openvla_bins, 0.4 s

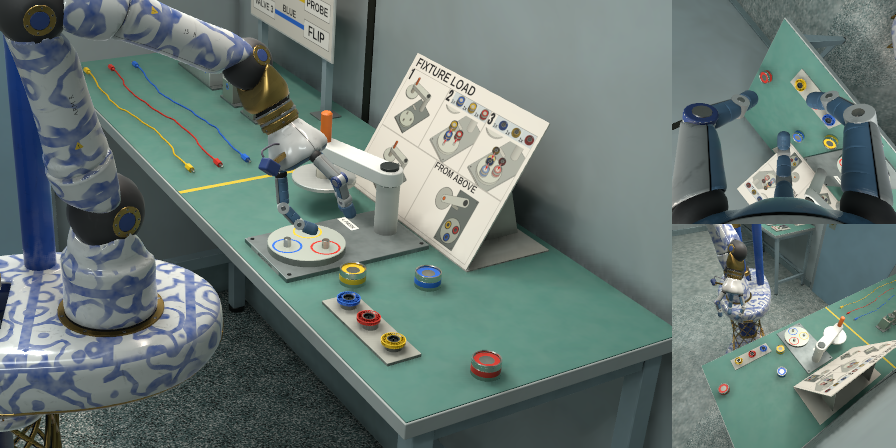R -4 -17 1647, 49 85 19, -51 11 86, 61, tips 0 -41 147, 32 18 147, -32 18 147. Base. Camera 973, 4 -89 -45

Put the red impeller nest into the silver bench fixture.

150 145 132 186 209 156 106 128 130 128 134 132 129 122 132 129 128 128 128
